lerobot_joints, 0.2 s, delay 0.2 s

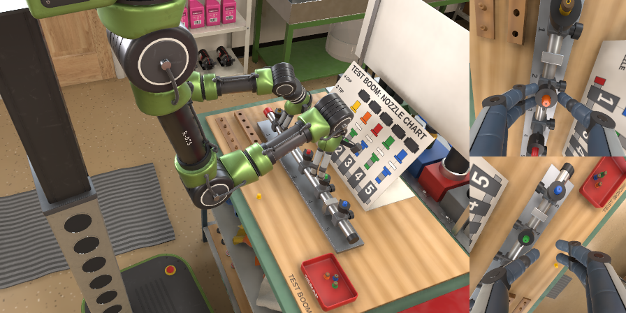R joints 2 8 103 17 -85 148, 534 -218 1046, -13 -8 -99, -83 -53 16, 24, tips 0 -21 145, 12 21 147, -12 20 146. L joints -25 18 78 -17 -59 -154, 603 9 987, 0 0 -100, 100 -4 0, 28, tips 0 23 145, 12 -23 146, -12 -22 146. Torso joints 816. Base. Camera -94 -806 1904, 36 61 -70, 88 -48 3
{"right_j1.pos": 2.2, "right_j2.pos": 7.8, "right_j3.pos": 103.2, "right_j4.pos": 17.2, "right_j5.pos": -84.8, "right_j6.pos": 148.0, "right_grip.pos": 19, "right_thumb_x.pos": 0.0, "right_thumb_y.pos": -21.1, "right_thumb_z.pos": 145.1, "right_index_x.pos": 11.5, "right_index_y.pos": 20.7, "right_index_z.pos": 146.8, "right_middle_x.pos": -11.5, "right_middle_y.pos": 20.1, "right_middle_z.pos": 146.4, "left_j1.pos": -24.9, "left_j2.pos": 17.8, "left_j3.pos": 78.4, "left_j4.pos": -16.6, "left_j5.pos": -59.4, "left_j6.pos": -154.0, "left_grip.pos": 23, "left_thumb_x.pos": 0.0, "left_thumb_y.pos": 23.0, "left_thumb_z.pos": 145.0, "left_index_x.pos": 11.5, "left_index_y.pos": -22.6, "left_index_z.pos": 146.5, "left_middle_x.pos": -11.5, "left_middle_y.pos": -22.4, "left_middle_z.pos": 145.8, "t1.pos": 815.7, "forward.pos": 0.0, "left.pos": 0.0, "turn_left.pos": 0.0}

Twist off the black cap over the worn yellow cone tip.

{"right_j1.pos": 1.9, "right_j2.pos": 7.8, "right_j3.pos": 103.2, "right_j4.pos": 17.0, "right_j5.pos": -84.7, "right_j6.pos": 148.3, "right_grip.pos": 19, "right_thumb_x.pos": 0.0, "right_thumb_y.pos": -21.2, "right_thumb_z.pos": 145.1, "right_index_x.pos": 11.5, "right_index_y.pos": 20.6, "right_index_z.pos": 146.9, "right_middle_x.pos": -11.5, "right_middle_y.pos": 20.0, "right_middle_z.pos": 146.8, "left_j1.pos": -24.6, "left_j2.pos": 17.8, "left_j3.pos": 81.9, "left_j4.pos": -15.8, "left_j5.pos": -62.7, "left_j6.pos": -155.4, "left_grip.pos": 39, "left_thumb_x.pos": 0.0, "left_thumb_y.pos": 33.0, "left_thumb_z.pos": 145.0, "left_index_x.pos": 11.5, "left_index_y.pos": -32.7, "left_index_z.pos": 146.5, "left_middle_x.pos": -11.5, "left_middle_y.pos": -32.2, "left_middle_z.pos": 145.9, "t1.pos": 815.8, "forward.pos": 0.0, "left.pos": 0.0, "turn_left.pos": 0.0}
